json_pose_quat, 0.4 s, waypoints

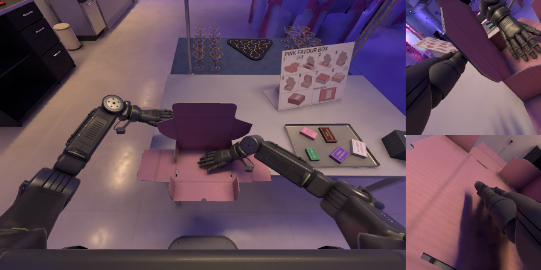R 428 -69 766, -8 7 -99, 10 99 6, 25, tips 47 87 63, 22 120 81, 5 129 85, -14 122 81, -33 103 72. L 548 169 892, 5 -31 -95, -17 94 -31, 25, tips 46 -87 62, 23 -120 81, 3 -129 86, -15 -122 82, -34 -103 71. Base. Head 0 53. Camera 125 1 1414, 60 0 -80, 0 -100 0
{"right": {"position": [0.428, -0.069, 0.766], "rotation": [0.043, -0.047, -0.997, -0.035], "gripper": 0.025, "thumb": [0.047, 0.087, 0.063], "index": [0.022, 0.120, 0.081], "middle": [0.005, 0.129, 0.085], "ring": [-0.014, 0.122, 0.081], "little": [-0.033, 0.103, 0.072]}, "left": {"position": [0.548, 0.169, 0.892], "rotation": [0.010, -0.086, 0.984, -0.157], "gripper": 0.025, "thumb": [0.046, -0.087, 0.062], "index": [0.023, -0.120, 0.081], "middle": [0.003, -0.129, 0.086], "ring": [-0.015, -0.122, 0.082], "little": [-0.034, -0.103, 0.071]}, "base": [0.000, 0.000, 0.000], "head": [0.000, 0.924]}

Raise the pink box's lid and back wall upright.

{"right": {"position": [0.426, -0.073, 0.757], "rotation": [0.052, -0.047, -0.997, -0.009], "gripper": 0.010, "index": [0.022, 0.121, 0.081], "middle": [0.002, 0.102, 0.105], "ring": [-0.016, 0.119, 0.085]}, "left": {"position": [0.571, 0.175, 0.880], "rotation": [0.018, -0.140, 0.978, -0.157], "gripper": 0.024, "thumb": [0.046, -0.088, 0.063]}}
